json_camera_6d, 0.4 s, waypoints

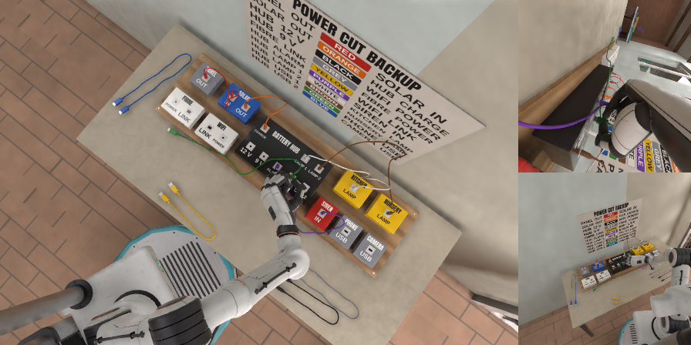R 110 11 1180, 52 -69 51, -83 -56 10, 1, tips 25 50 155, 26 81 157, 9 63 91, -15 61 81, -31 59 73. Base. Camera 1277, 0 -15 -99
{"arm": {"position": [0.110, 0.011, 1.180], "rotation": [-0.214, 0.468, 0.857, -0.825, -0.556, 0.098], "gripper": 0.001, "thumb": [0.025, 0.050, 0.155], "index": [0.026, 0.081, 0.157], "middle": [0.009, 0.063, 0.091], "ring": [-0.015, 0.061, 0.081], "little": [-0.031, 0.059, 0.073]}, "base": [0.000, 0.000, 0.000]}

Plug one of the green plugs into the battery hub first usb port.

{"arm": {"position": [0.110, 0.011, 1.182], "rotation": [-0.212, 0.468, 0.858, -0.825, -0.556, 0.099], "gripper": 0.001, "thumb": [0.025, 0.054, 0.153], "index": [0.027, 0.076, 0.155], "middle": [0.009, 0.063, 0.092], "ring": [-0.015, 0.060, 0.081], "little": [-0.030, 0.059, 0.074]}, "base": [0.000, 0.000, 0.000]}
